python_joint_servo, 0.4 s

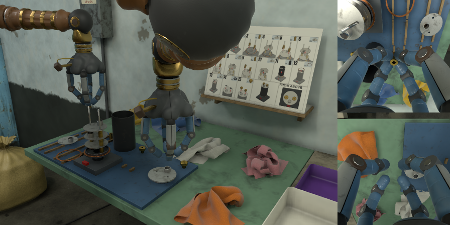R joints 76 61 -116 114 52 -81 2, 510 -326 170, 0 0 -100, 71 71 0, 30, tips 0 -25 179, 24 0 179, -1 25 179, -25 0 179. L joints 44 58 -102 106 55 -88 22, 581 105 216, 1 0 -100, -71 71 0, 10, tips 0 15 178, 15 0 178, 0 -15 179, -15 0 178. Torso joints 621. Base. Camera -64 -776 540, 74 58 -33, 61 -79 0
right.servo_j([1.328, 1.057, -2.025, 1.983, 0.912, -1.412, 0.041])
right.gripper.move(0.030)
right.move_thumb(0.000, -0.025, 0.179)
right.move_index(0.024, 0.000, 0.179)
right.move_middle(-0.001, 0.025, 0.179)
right.move_ring(-0.025, 0.000, 0.179)
left.servo_j([0.763, 1.012, -1.786, 1.856, 0.967, -1.543, 0.379])
left.gripper.move(0.010)
left.move_thumb(0.000, 0.015, 0.178)
left.move_index(0.015, 0.000, 0.178)
left.move_middle(0.000, -0.015, 0.179)
left.move_ring(-0.015, 0.000, 0.178)
torso.move(0.621)
base.move(0.000, 0.000, 0.000)

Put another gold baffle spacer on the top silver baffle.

right.move_index(0.025, 0.000, 0.179)
right.move_middle(-0.001, 0.026, 0.178)
left.servo_j([0.655, 1.005, -1.742, 1.976, 0.985, -1.649, 0.563])
left.gripper.move(0.000)
left.move_thumb(0.000, 0.010, 0.176)
left.move_index(0.007, 0.000, 0.174)
left.move_middle(0.000, -0.006, 0.174)
left.move_ring(-0.007, 0.000, 0.174)
